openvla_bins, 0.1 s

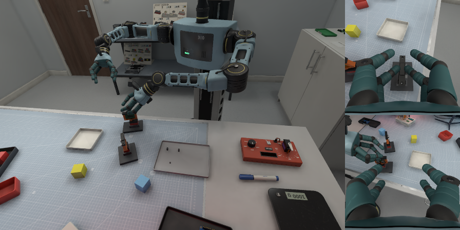R -344 -184 894, 13 95 -28, -99 12 -5, 75, tips 19 -46 131, 19 46 131, -19 46 131, -19 -46 131. L -218 -30 843, -76 57 32, -14 -61 78, 29, tips 19 22 131, 19 -23 131, -19 -12 130, -19 11 129. Base. Camera 616, -6 -78 -63

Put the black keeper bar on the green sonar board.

128 128 128 128 128 128 171 128 128 128 128 128 128 128 128 128 128 128 128 128 130 130 128 128 128 66 128 128 128 128 128 128 128 128 128 128 128 128 128 128 128
